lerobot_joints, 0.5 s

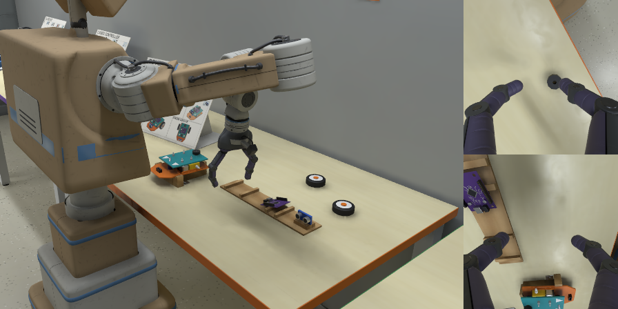R joints 111 46 -108 135 -70 5 9, 298 -235 105, 2 14 -99, -98 17 0, 80, tips 0 -49 146, 0 48 147. L joints 123 94 -124 136 -83 6 102, 194 408 62, -6 -20 -98, -87 49 -5, 46, tips 0 31 146, 0 -31 147. Torso joints 422. Base. Camera -373 -1062 613, 58 72 -38, 78 -63 1
{"right_j1.pos": 110.9, "right_j2.pos": 45.8, "right_j3.pos": -107.5, "right_j4.pos": 135.0, "right_j5.pos": -70.2, "right_j6.pos": 4.9, "right_j7.pos": 8.7, "right_grip.pos": 63, "right_thumb_x.pos": 0.0, "right_thumb_y.pos": -48.8, "right_thumb_z.pos": 146.2, "right_index_x.pos": 0.0, "right_index_y.pos": 47.6, "right_index_z.pos": 146.6, "left_j1.pos": 122.6, "left_j2.pos": 94.4, "left_j3.pos": -124.3, "left_j4.pos": 135.5, "left_j5.pos": -83.4, "left_j6.pos": 5.8, "left_j7.pos": 102.0, "left_grip.pos": 36, "left_thumb_x.pos": 0.0, "left_thumb_y.pos": 31.4, "left_thumb_z.pos": 145.9, "left_index_x.pos": 0.0, "left_index_y.pos": -30.8, "left_index_z.pos": 146.6, "t1.pos": 421.7, "forward.pos": 0.0, "left.pos": 0.0, "turn_left.pos": 0.0}

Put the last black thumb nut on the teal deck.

{"right_j1.pos": 111.2, "right_j2.pos": 45.6, "right_j3.pos": -107.9, "right_j4.pos": 135.0, "right_j5.pos": -69.9, "right_j6.pos": 4.9, "right_j7.pos": 8.8, "right_grip.pos": 63, "right_thumb_x.pos": 0.0, "right_thumb_y.pos": -48.6, "right_thumb_z.pos": 146.2, "right_index_x.pos": 0.0, "right_index_y.pos": 48.0, "right_index_z.pos": 146.6, "left_j1.pos": 98.1, "left_j2.pos": 98.2, "left_j3.pos": -105.3, "left_j4.pos": 130.7, "left_j5.pos": -80.0, "left_j6.pos": 4.3, "left_j7.pos": 104.3, "left_grip.pos": 36, "left_thumb_x.pos": 0.0, "left_thumb_y.pos": 31.5, "left_thumb_z.pos": 145.9, "left_index_x.pos": 0.0, "left_index_y.pos": -30.6, "left_index_z.pos": 146.6, "t1.pos": 421.7, "forward.pos": 0.0, "left.pos": 0.0, "turn_left.pos": 0.0}
